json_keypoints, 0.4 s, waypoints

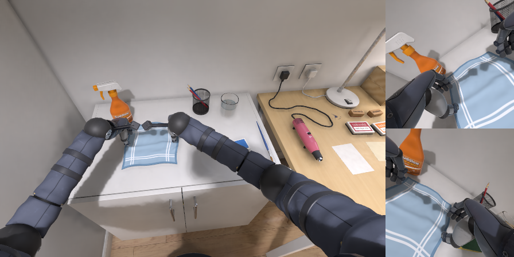R 618 15 811, 3 8 -100, 100 -1 3, 39, tips 15 20 124, 21 74 125, 4 74 125, -12 75 122, -28 76 109. L 622 196 812, 3 -8 -100, -100 0 -3, 40, tips 15 -19 125, 21 -74 126, 4 -74 126, -13 -75 122, -28 -76 109. Camera 126 -8 1444, 63 -7 -77, -11 -99 0
{"right": {"points": [614.1, 5.5, 930.8, 588.3, 15.7, 810.4, 647.2, 15.1, 812.2], "thumb": [14.5, 20.0, 124.0], "index": [21.2, 73.7, 125.4], "middle": [3.9, 74.0, 124.9], "ring": [-12.3, 74.7, 121.6], "little": [-28.0, 76.3, 109.4]}, "left": {"points": [618.2, 205.9, 931.4, 591.8, 195.6, 811.0, 651.4, 195.9, 812.7], "thumb": [15.3, -19.5, 124.6], "index": [20.7, -73.7, 125.6], "middle": [3.7, -74.4, 125.6], "ring": [-12.6, -74.5, 121.6], "little": [-27.8, -76.2, 109.5]}}

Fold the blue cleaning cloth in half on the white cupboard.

{"right": {"points": [621.0, 7.8, 895.0, 595.1, 19.0, 774.7, 654.2, 18.4, 776.5], "thumb": [14.7, 19.7, 124.0], "index": [21.2, 73.8, 125.3], "middle": [3.9, 74.1, 124.9], "ring": [-12.2, 74.7, 121.5], "little": [-28.0, 76.5, 109.4]}, "left": {"points": [622.3, 208.9, 896.6, 595.6, 198.9, 776.3, 655.5, 198.6, 777.9], "thumb": [15.5, -19.2, 124.6], "index": [20.6, -73.8, 125.6], "middle": [3.7, -74.6, 125.6], "ring": [-12.5, -75.0, 121.5], "little": [-27.7, -76.4, 109.5]}}
